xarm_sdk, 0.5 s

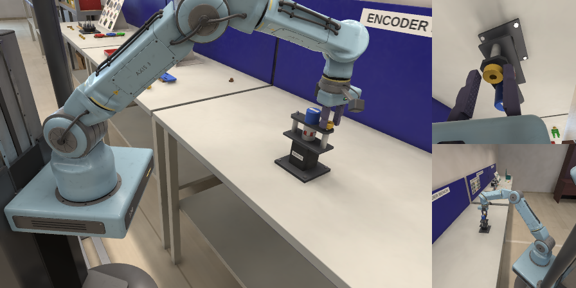R 668 74 171, 0 0 -100, -87 -49 0, 33. Base. Camera 424 -626 497, -4 86 -50, 100 6 3
arm.set_servo_cartesian([668.3, 74.3, 171.1, 179.8, -0.1, -60.8])
arm.set_gripper_position(385)
base.move(0.0, 0.0, 0.0)

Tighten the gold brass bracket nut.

arm.set_servo_cartesian([670.4, 73.2, 170.8, 179.8, -0.2, -50.4])
arm.set_gripper_position(379)
